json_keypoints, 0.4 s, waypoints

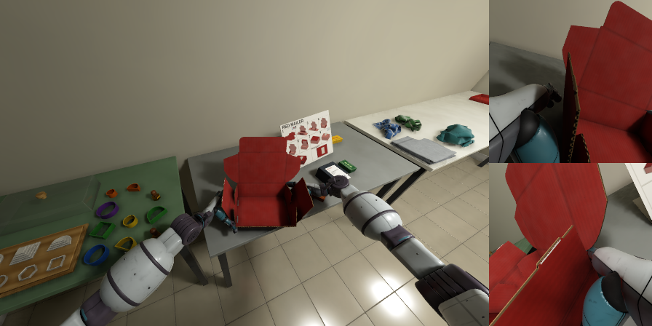R 634 -218 823, -52 75 -42, 85 49 -17, 119, tips 14 -9 151, 30 160 130, 6 161 132. L 583 47 826, 14 -80 -58, -98 -21 5, 119, tips 21 45 129, 30 -160 130, 6 -161 132. Base. Head 0 42. Camera 157 0 1515, 74 0 -67, 0 -100 0
{"right": {"points": [696.6, -308.1, 873.3, 575.2, -252.8, 835.3, 693.6, -184.0, 811.5], "thumb": [13.5, -9.4, 150.9], "index": [29.8, 160.0, 130.2], "middle": [6.1, 160.7, 131.6]}, "left": {"points": [566.1, 142.7, 895.6, 514.8, 32.2, 829.3, 650.6, 61.0, 822.0], "thumb": [21.2, 45.2, 129.4], "index": [29.6, -159.9, 130.3], "middle": [6.2, -160.8, 131.7]}, "base": [0.0, 0.0, 0.000], "head": [-0.002, 0.735]}

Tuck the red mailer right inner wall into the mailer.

{"right": {"points": [695.3, -307.3, 872.0, 574.2, -251.6, 834.1, 692.8, -183.1, 810.4], "thumb": [14.8, -8.9, 151.2], "index": [30.1, 159.4, 130.6], "middle": [6.0, 160.7, 131.5]}, "left": {"points": [577.9, 141.7, 895.4, 527.6, 30.9, 828.7, 663.1, 61.0, 821.5], "thumb": [22.3, 44.2, 130.3], "index": [29.5, -160.0, 130.2], "middle": [6.2, -160.8, 131.6]}, "base": [0.1, 0.0, 0.000]}
